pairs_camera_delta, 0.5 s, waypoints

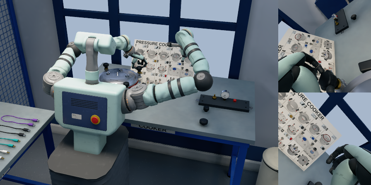R 249 -180 1794, 1 85 52, 33 -50 80, 28, tips 13 11 90, 13 67 91, 5 36 62. L 1 -145 1945, 0 85 52, -96 14 -23, 19, tips 14 -17 91, 14 -60 92, 5 -37 53. Base. Camera 1924, -1 -85 -52

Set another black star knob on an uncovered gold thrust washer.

R: position x=+1 y=+0 z=+0 rotation rx=+0.0 ry=+0.0 rz=+0.1 grip=-1 thumb thumb_x=+0 thumb_y=+0 thumb_z=+0 index index_x=+0 index_y=+0 index_z=+0 middle middle_x=+0 middle_y=+0 middle_z=+0 | L: position x=+2 y=+1 z=-1 rotation rx=+0.5 ry=+47.3 rz=+28.5 grip=-15 thumb thumb_x=-1 thumb_y=-6 thumb_z=-2 index index_x=+1 index_y=+7 index_z=-3 middle middle_x=+0 middle_y=-1 middle_z=-1 | base forward=+0 left=+0 turn_left=+0.0
